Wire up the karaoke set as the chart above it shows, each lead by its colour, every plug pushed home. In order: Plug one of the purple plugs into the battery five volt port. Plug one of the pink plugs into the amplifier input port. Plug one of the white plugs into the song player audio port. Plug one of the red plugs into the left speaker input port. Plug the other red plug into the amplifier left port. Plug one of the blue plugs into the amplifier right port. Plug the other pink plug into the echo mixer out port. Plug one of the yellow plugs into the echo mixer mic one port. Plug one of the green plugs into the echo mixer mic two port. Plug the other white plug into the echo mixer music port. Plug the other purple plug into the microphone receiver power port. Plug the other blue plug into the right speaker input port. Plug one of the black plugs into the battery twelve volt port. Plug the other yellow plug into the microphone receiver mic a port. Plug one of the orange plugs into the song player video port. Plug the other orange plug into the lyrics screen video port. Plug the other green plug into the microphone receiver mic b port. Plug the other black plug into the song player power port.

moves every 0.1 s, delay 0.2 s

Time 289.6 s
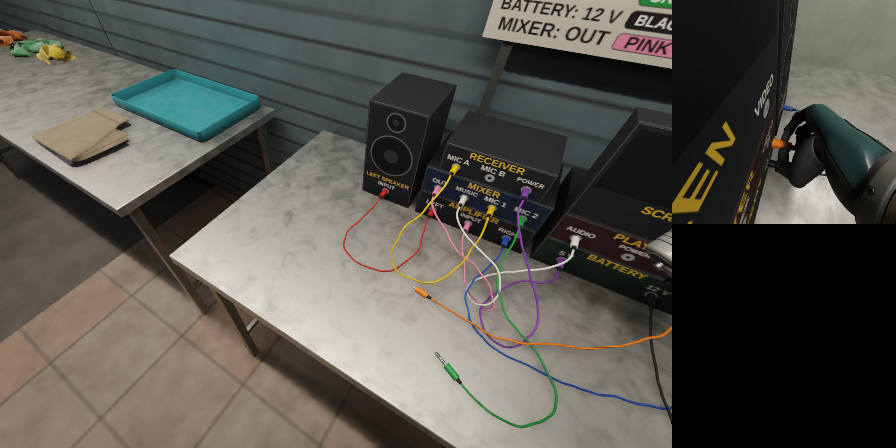C548 R679636328532586540578501437002t516534607i519556609m507545562r490543556l478542551e626559253

R502499507
R502499508
R503499508
R502498508
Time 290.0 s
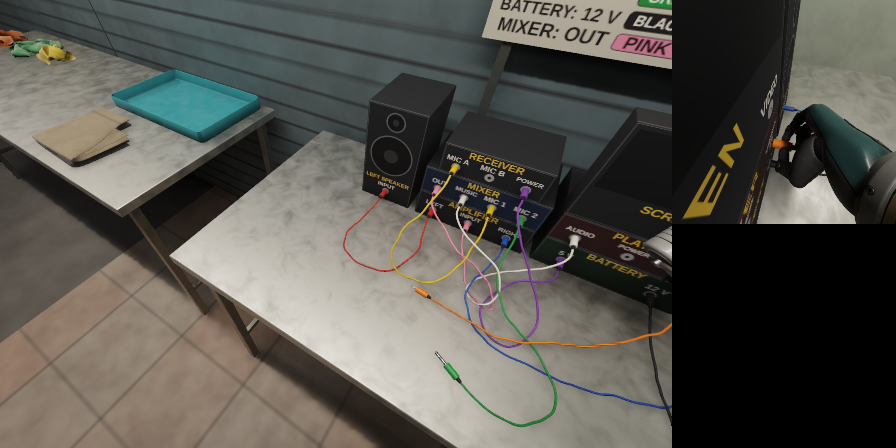C548 R680636330532586540577500437002t515534606i519556609m507545562r490543556l478542551e626560255

R502498509
hold
R502499508
hold
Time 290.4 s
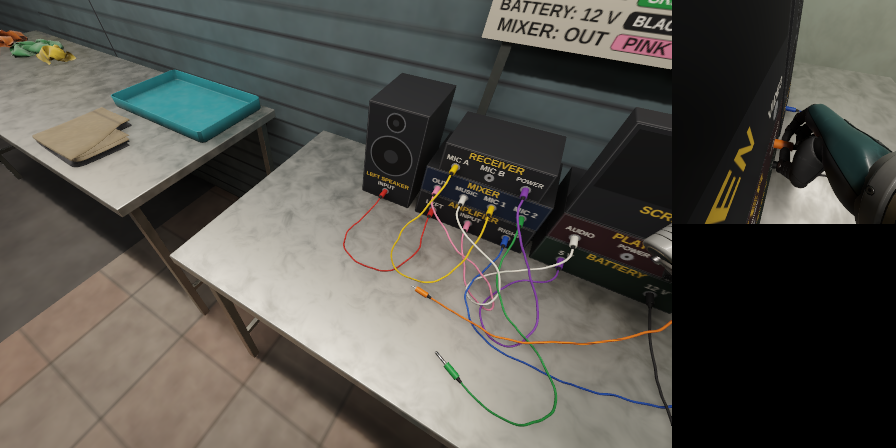C548 R681636331532586540577500437002t514534606i518557609m507545562r490543556l478542551e626560256

hold
R500499505t505513493i503486491
R498499503t501504498i501495498
R498499502t500499500i500501500
R497498501t500498500i500501500
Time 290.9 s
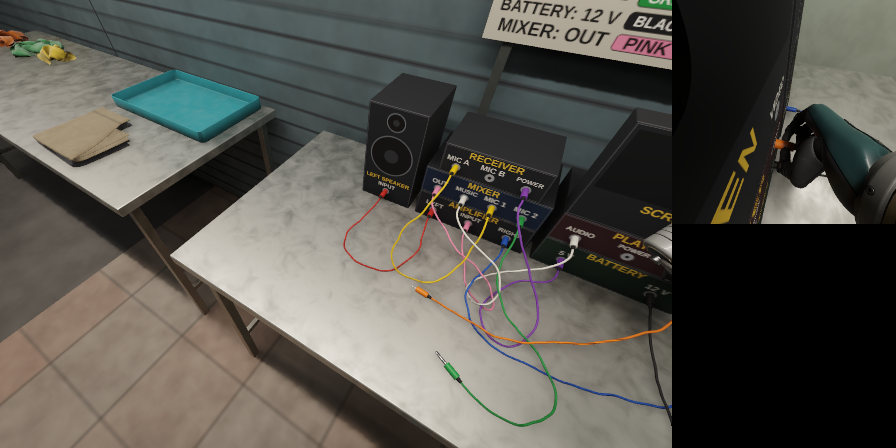C548 R681636331532586540577500437002t513534606i518557609m507545562r490543556l478542551e626560256

R496495499t500497500i500501499
R493491495500499500500t500497500i500501499
R489485487501496500500t500494501i499506499m500499502r500499502l500499501
R486481479501492500500t502494501i499508498m500498507r500497503l500498504
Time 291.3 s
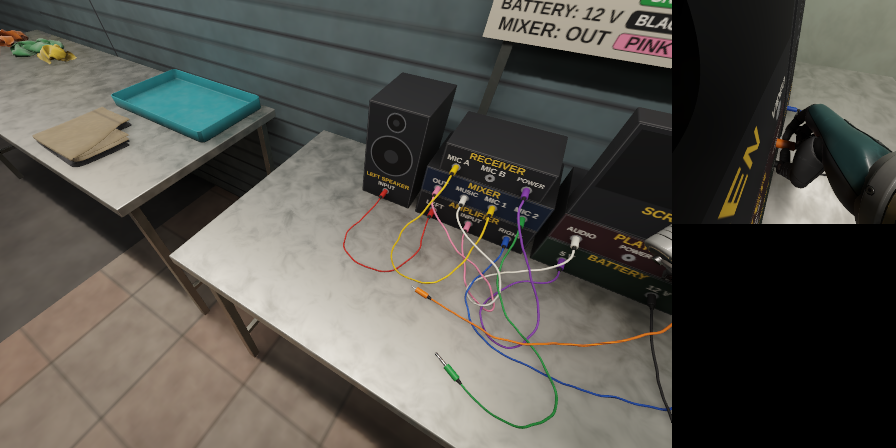C548 R680635330532586540578501437006t513532606i518561610m507545562r490543556l478542551e626559252

R485481473500486499500t503497501i499506499m500498507r500498506l501497504
R484483472500482499500t503500500i500502499m500499507r500500504l501499505
R486487473501481500500t502501500i500499500m500500505r500500503e500491451
R488491477501482500500m500501504r500500502l500500503e497494456
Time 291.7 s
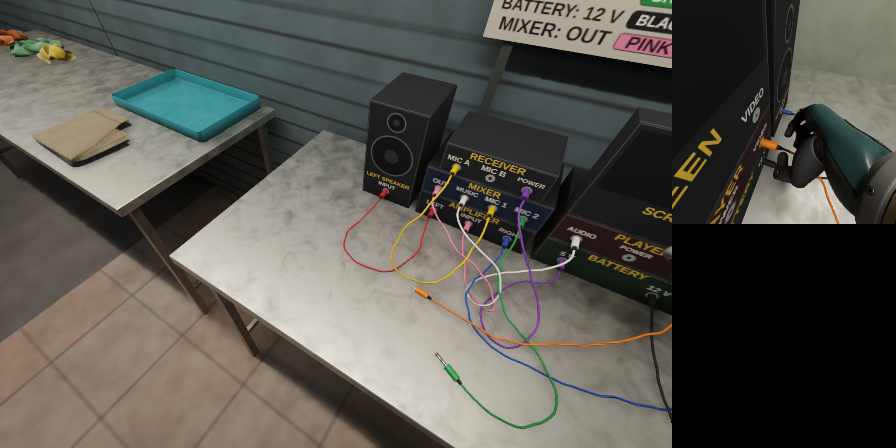C548 R674627322526585545587500450014t515527607i517568608m507543569r490540561l478539555e628554234

R489493482500485499500t501500500r500500502
R491493487500489499500r500500502l500500502
R494496493500494500500r500500502
hold
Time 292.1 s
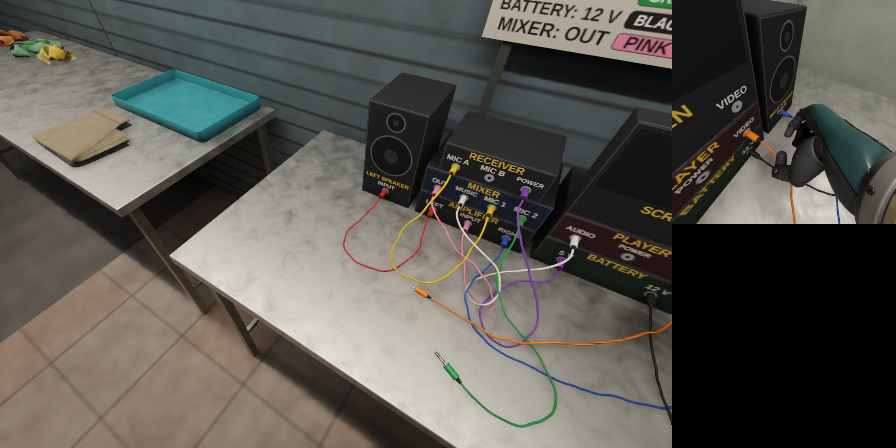C548 R669623313515585551596499472013t517527607i517567608m507544574r490541564l478539558e627551219

Rr500499501
hold
Rr500500501
R499499499 B501501496
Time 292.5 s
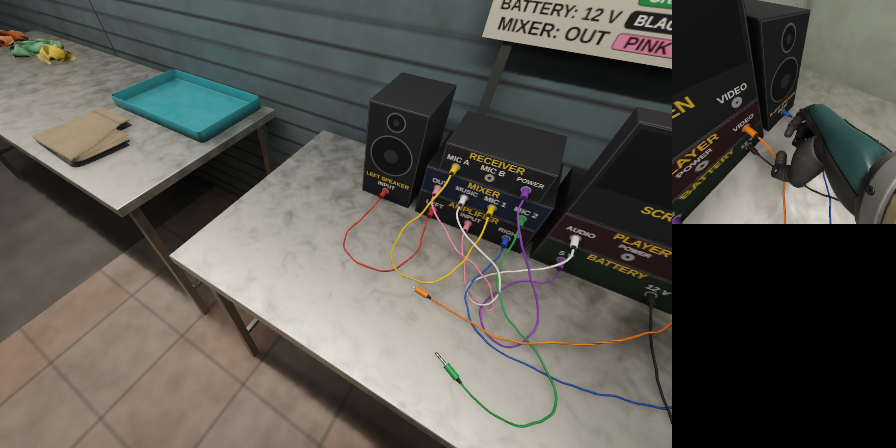C548 R668623312513585551597500476013t517527607i517567608m507544574r490540566l478539559e626551217

B503504489
B506507480
B508510472
B510512464
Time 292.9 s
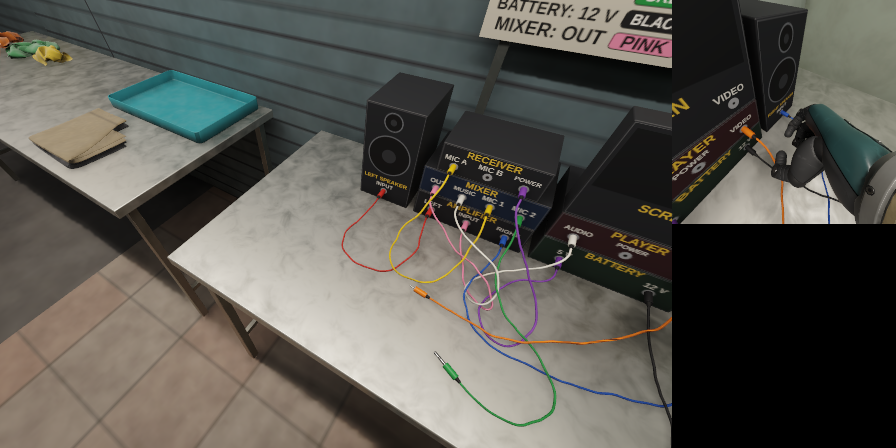C548 R668623312513585551597500476013t517527607i517567608m507544574r490540566l478539559e626551217

B512515457
B514517451
B515519445
B517521439
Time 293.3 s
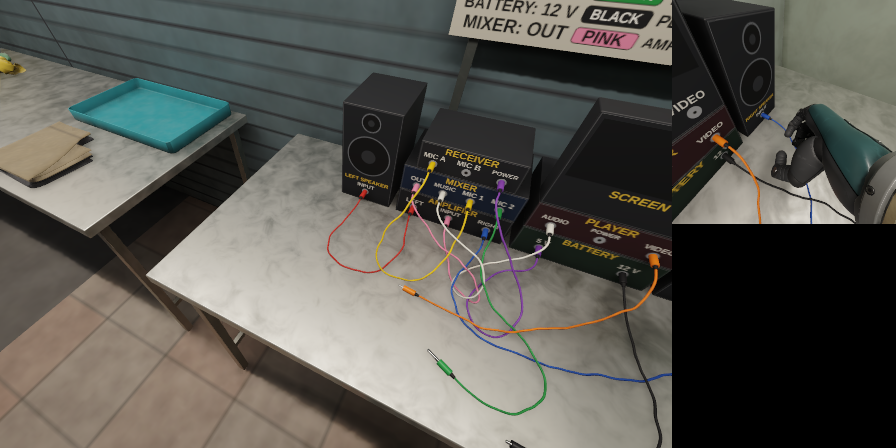C548 R668623312513585551597500475013t517527607i517567608m507544574r490540566l478539559e625551216

B519522433
B520524428
B521525425
B523526422
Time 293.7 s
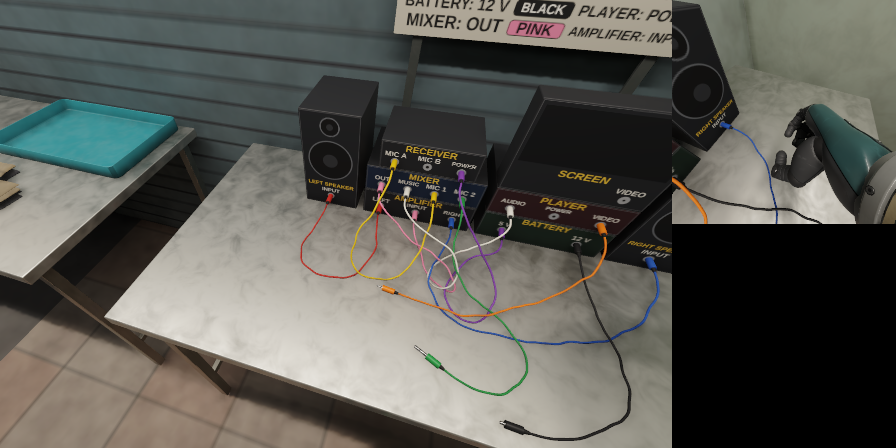C548 R668623312513585551597500476013t517527607i517567608m507544574r490540566l478539559e625551215

B524527419
B524527417
B523527417
B524527417
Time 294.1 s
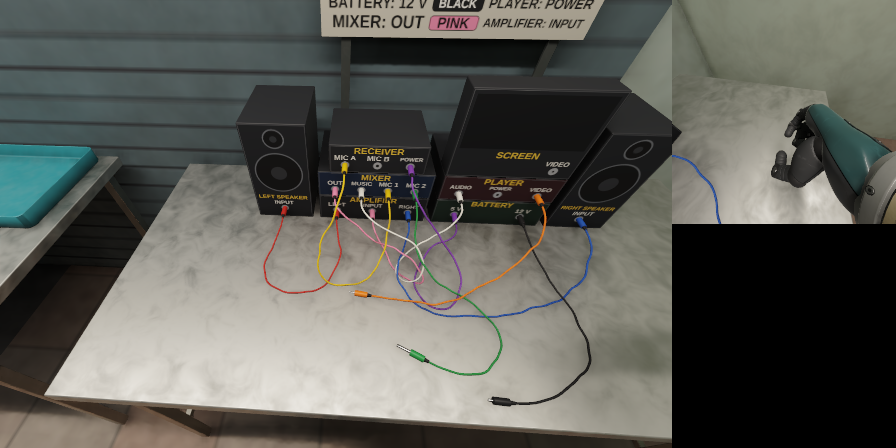C548 R668623312513585551597500476013t517527607i517567608m507544574r490540566l478539559e625551215

B524528418
B523527420
B522526422
B521525425
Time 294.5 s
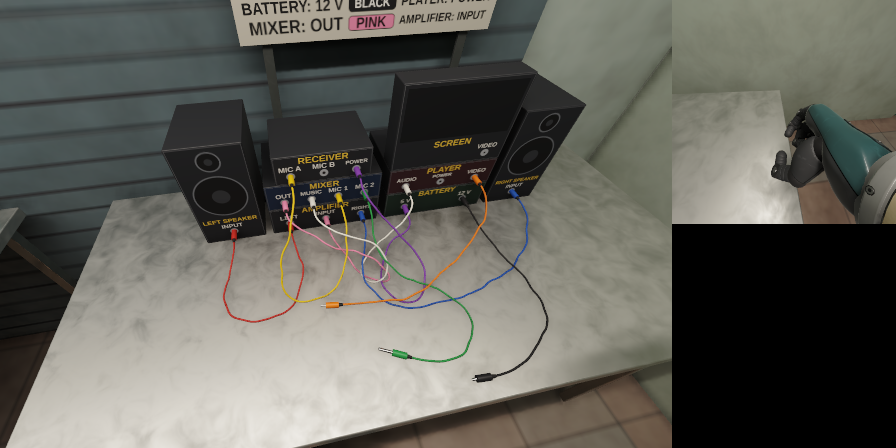C548 R668623312513585551597500476013t517527607i517567608m507544574r490540566l478539559e625551215

B520524428
B519522433
B518521439
B516519445
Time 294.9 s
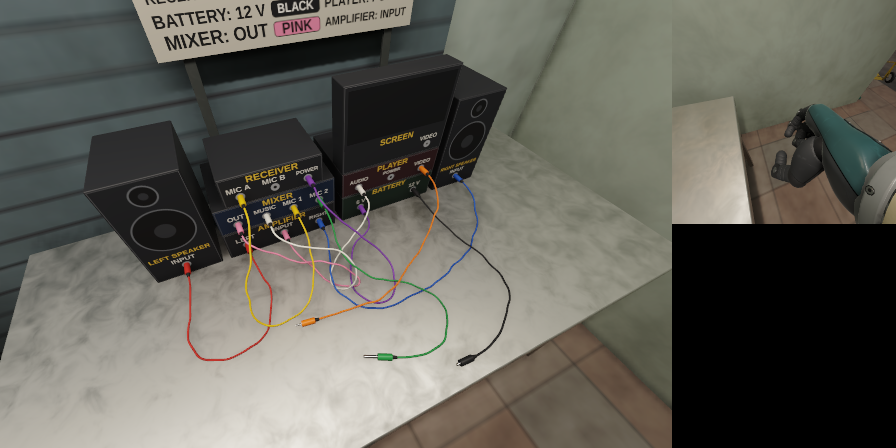C548 R668623312513585551597500476013t517527607i517567608m507544574r490540566l478539559e625551215

B513517451
B511514458
B509512465
B508509473
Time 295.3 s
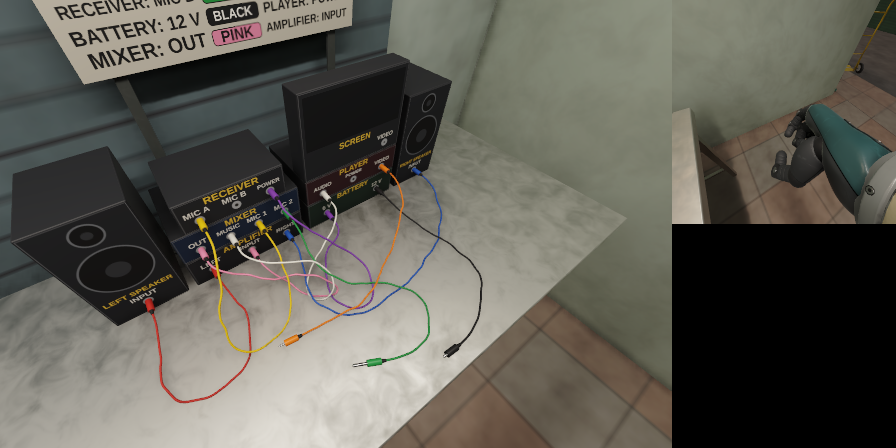C548 R668623312513585551597500476013t517527607i517567608m507544574r490540566l478539559e626551216

B505507480
B503504489
hold
hold
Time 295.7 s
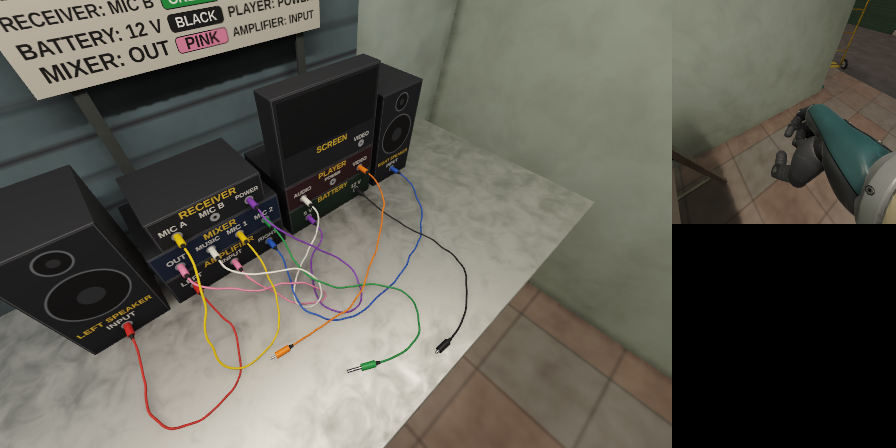C548 R668623312513585551597500476013t517527607i517567608m507544574r490540566l478539559e627551217

R489500499500496501500
R478500499500492503500
R468501499499489505500
R460503500499486506500
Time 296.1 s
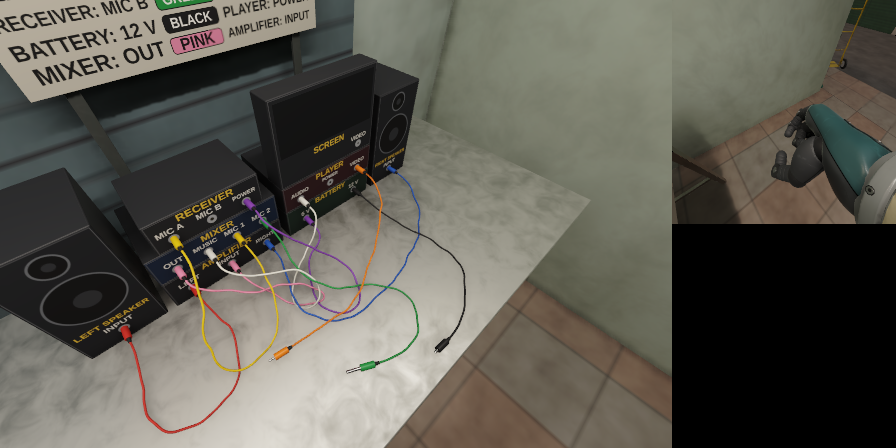C548 R665623312510585552598501480013t517527607i517567608m507544574r490540566l478539559e626550215

R450505501499481508500e496497487
R444506501499478509500e496498487
R440506500499477510500
R438506498499477510500
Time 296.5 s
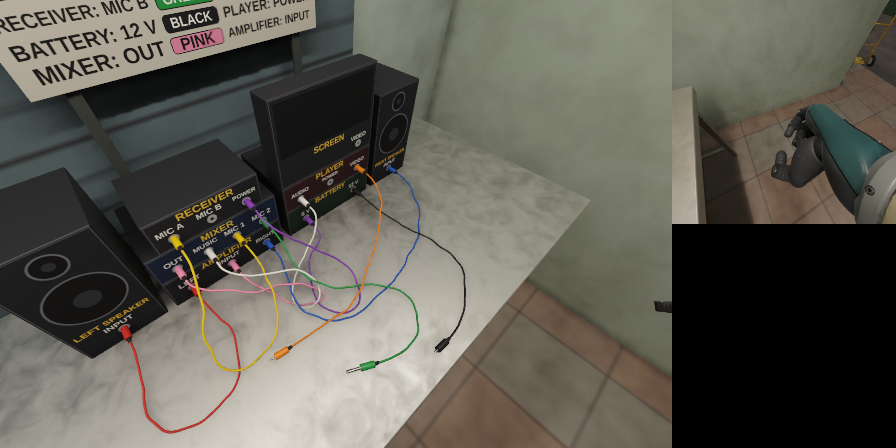C548 R646624312489586550599511503013t517527607i517567608m507544574r490540566l478539559e625548210

R438508498498477509500
R437509499498477508500
R436509500499477507500e503499509
R436508501499477505500e504505514
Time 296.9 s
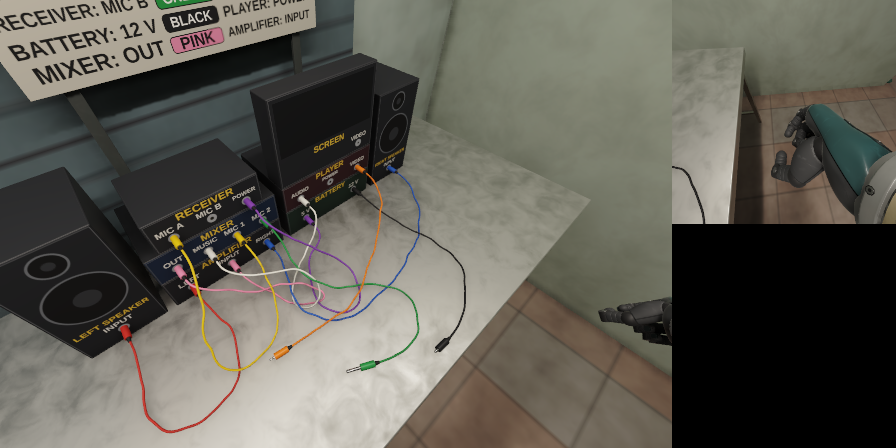C548 R619628311462583540590524535013t517527607i517567608m507544574r490540566l478539559e624545210

R436507501499477503500
R436507500499477502500
R435507498500477501500
R434508497500477500500
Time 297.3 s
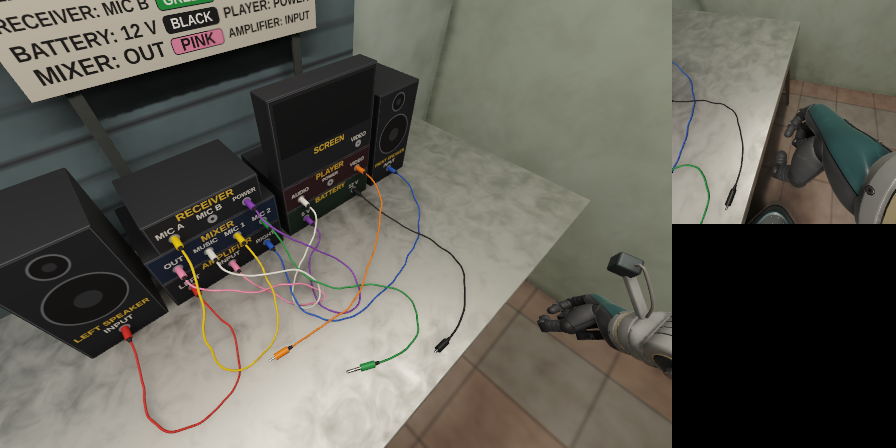C548 R591631311446581523572530563013t517527607i517567608m507544574r490540566l478539559e627548218

R434508498500477500500
R434508500500477500500
R433509501502477500500
R433510501503477501500
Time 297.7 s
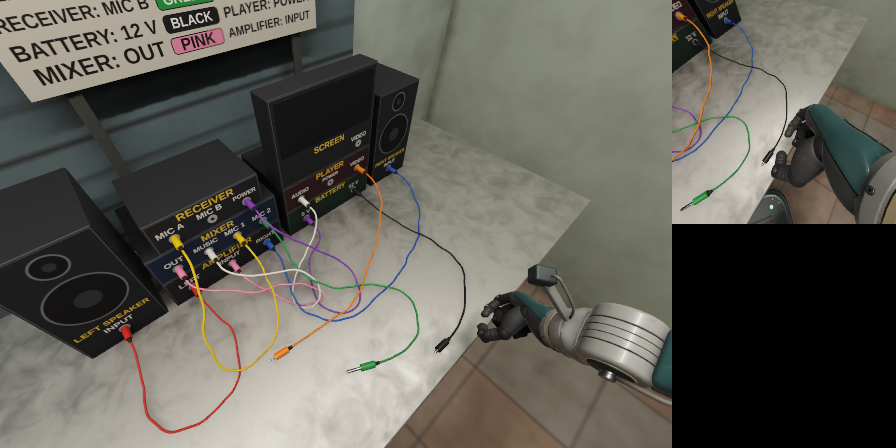C548 R563635310441581503545530584013t517527607i517567608m507544574r490540566l478539559e629554235

R434512501505477501500
R436512501507478500500e485525556
R436510501509478501500e480523555
R435506501510478501500
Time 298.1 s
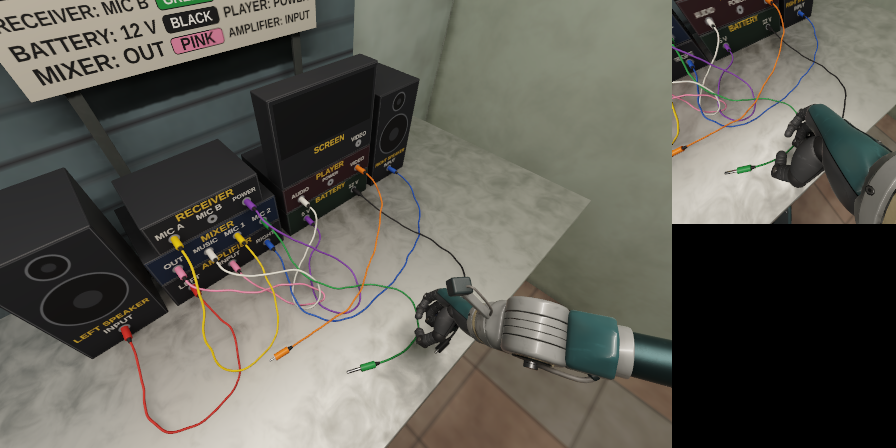C548 R534640310443581487514525596013t517527607i517567608m507544574r490540566l478539559e624565259

R434505499509477501500
R435505499509478501500
R437506498509478501500
R442508496509479501500e463524534
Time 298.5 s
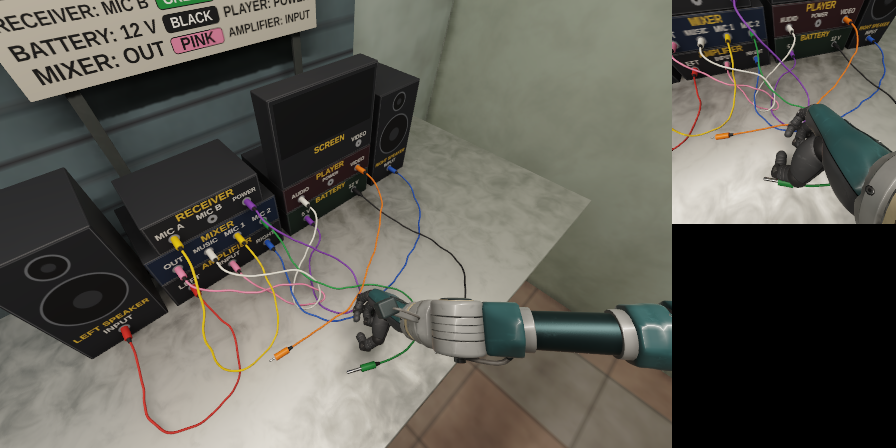C548 R507643310448583479480512597013t517527607i517567608m507544574r490540566l478539559e611576282

R456513497507482501500e471525519
R472518498504485501500e479519510
R487519500502489501500e489512504
R497516500501493501500e497508499
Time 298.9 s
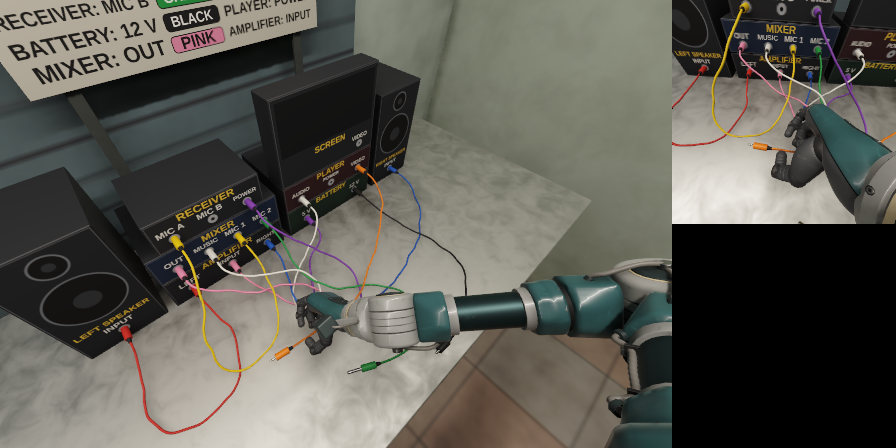C548 R485648309454585473452501588013t517527607i517567608m507544574r490540566l478539559e597585293

R501509500e501504497
Re501501498
hold
R499500499
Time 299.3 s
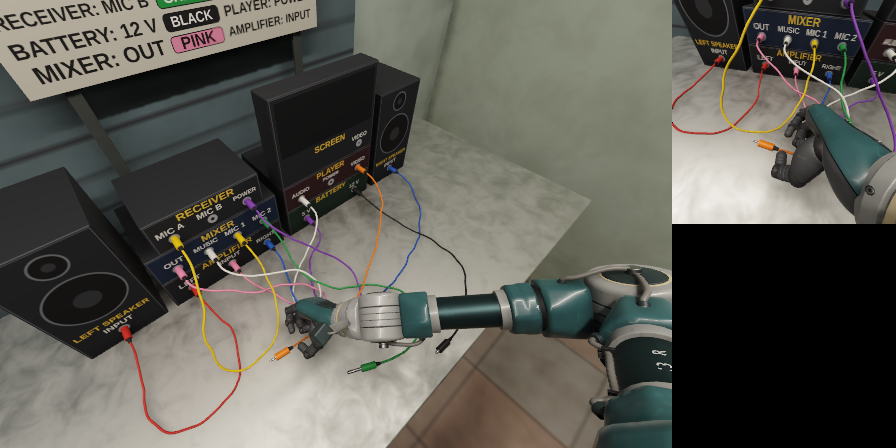C548 R483653309456585470444500583013t517527607i517567608m507544574r490540566l478539559e596588293

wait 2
R499500499
R499501498
hold
R499500499
hold
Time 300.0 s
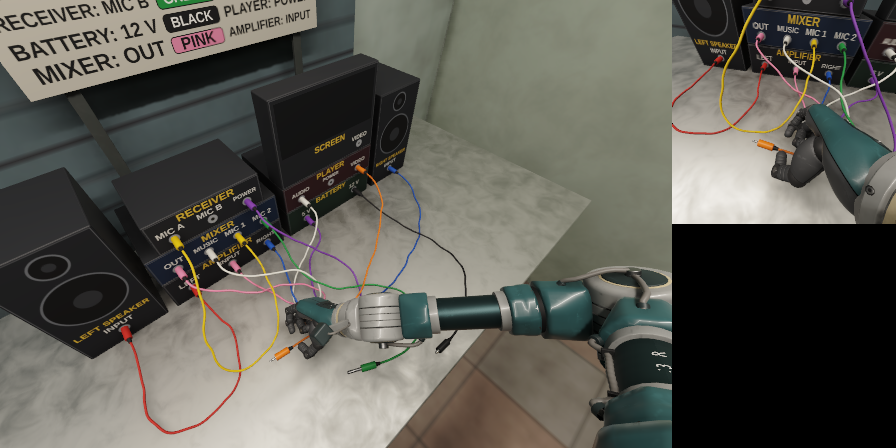C548 R483654309456585470444500583013t517527607i517567608m507544574r490540566l478539559e596588293

hold
R495502497
R491505496
R487510494
R486514494e490520496
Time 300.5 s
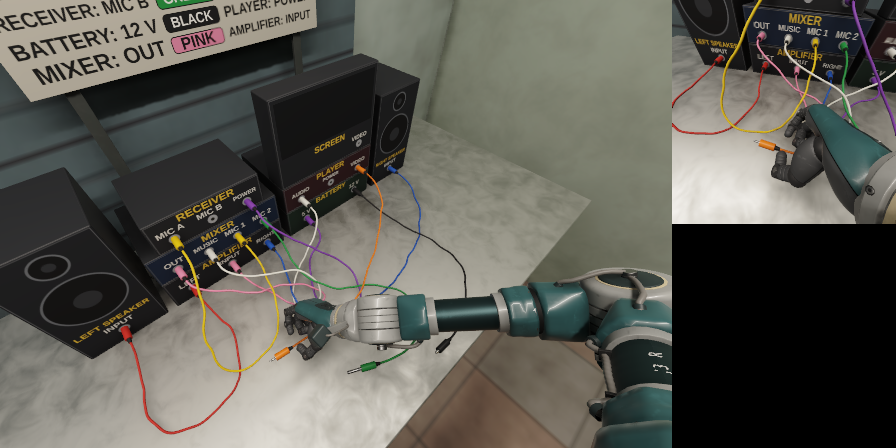C548 R482655308455585470444500583013t517527607i517567608m507544574r490540566l478539559e595590293

R488515494e491523492
R491513496e494518492
R495509498e496511494
R498506499e499507495
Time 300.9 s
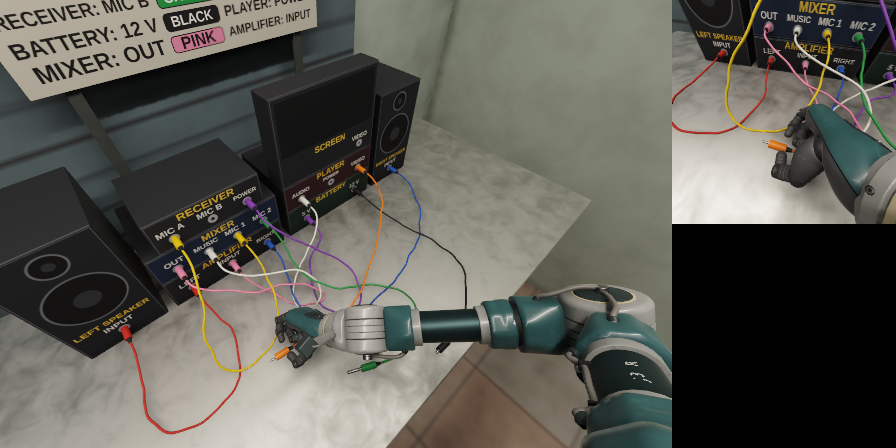C548 R477660306456585470444500583013t517527607i517567608m507544574r490540566l478539559e591598291

R499503499e500504497
Re501501499
hold
hold
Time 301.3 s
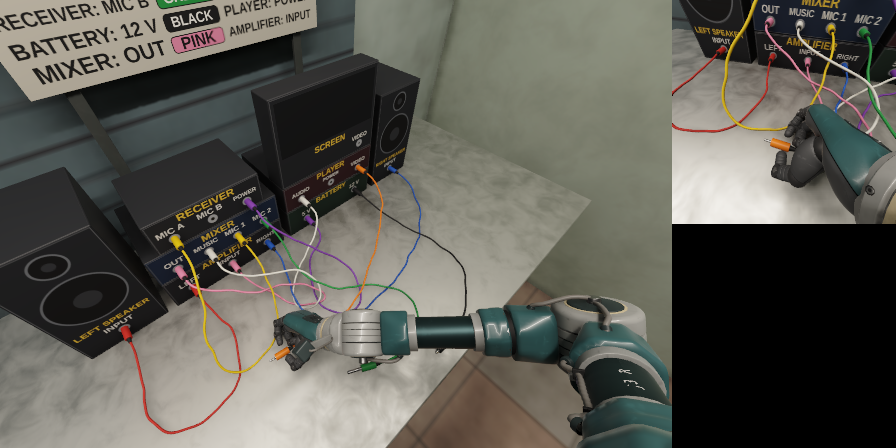C548 R476662306455585471444500583013t517527607i517567608m507544574r490540566l478539559e590600289

hold
Rt500505500i500495500
hold
Ri501495500
Ri501495500
Rt500501500i501495500
Rt500502500i500495500
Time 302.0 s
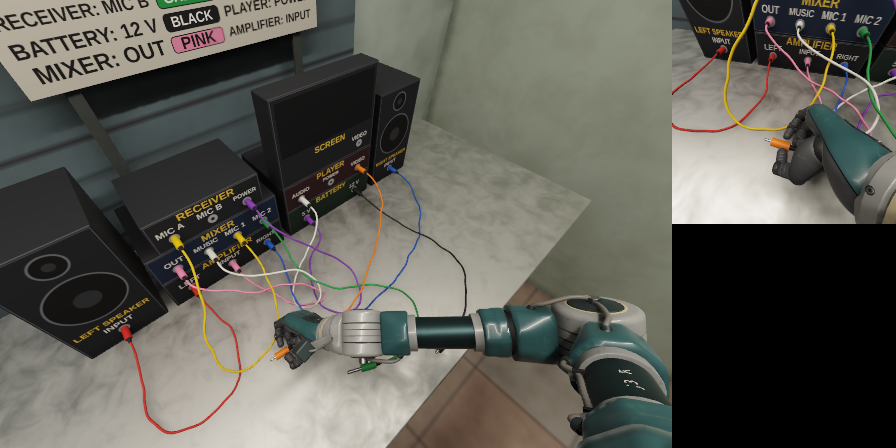C548 R476662306455585471444500583006t517532607i518562608m507544574r490540566l478539559e590600289

Rt500503500i500495500
Rt500502498i500496498r500500499
Rt501509495i502491494m500500498r500500497l501500498
Rt502514492i503486491m500500497
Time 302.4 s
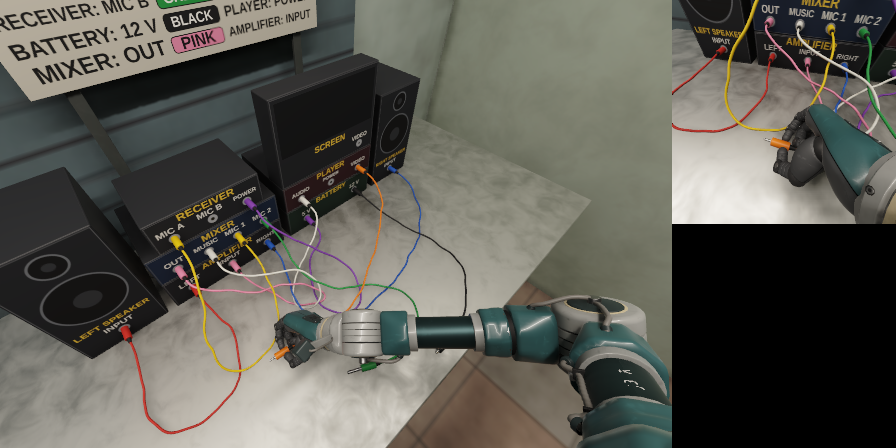C548 R476662306455585471444500583003t517533607i518557609m507544574r490540566l478539559e590600289

Rt502515492i503486491m500500497r500500497l501500497
Rt502514493i503486492m500500497r500500497
Rt501509496i502490495m500500497r500500497l500500498
Rt501507497i502492496m500500497r500500497l500500498
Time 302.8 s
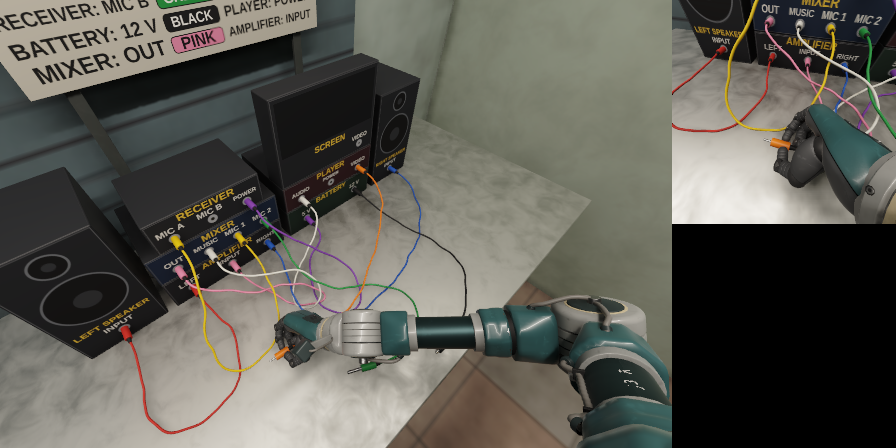C548 R476662306456585471444500583002t517534606i519557608m507544571r490540563l479539557e590600289

Rm500500497r500500497l500500498
Rm500500497l500501498
R499496499m500500497r500501497l500501498
R499491499500501500500
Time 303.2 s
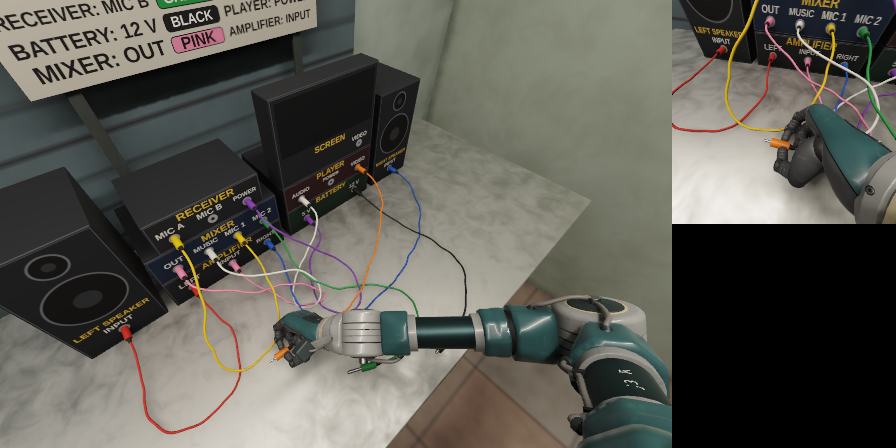C548 R476662306456585471444500583002t518534607i519557609m507544567r491540559l479540554e590600289

R499481499500503500500m500501498l500501498
R500471499501506500500m500501498r499501499
R505465507501511500500
R513463520500516500500t501508496i501491495r499502499
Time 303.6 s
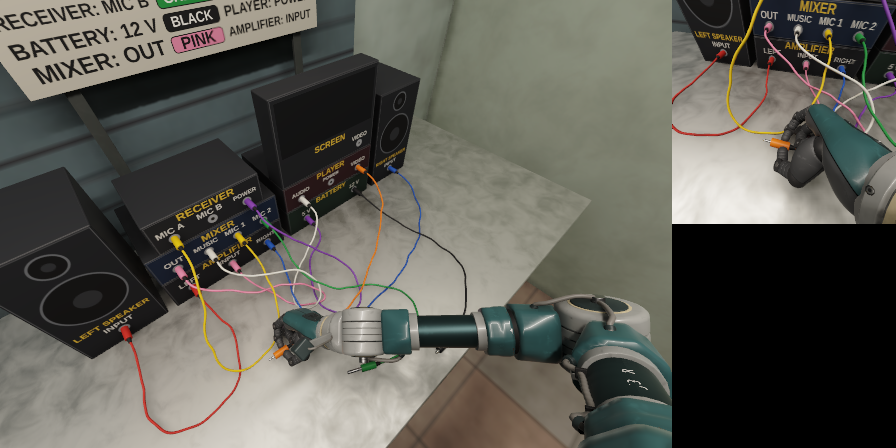C548 R476656306454585472447500585002t518534607i519557609m507545564r491541557l478541552e592599289

R521468535500518499500t501510495i501490494l500501500
R528476545500519499500t501508496i501491495
R533480549500519500500i501492495e516480498
R536480550500518500500
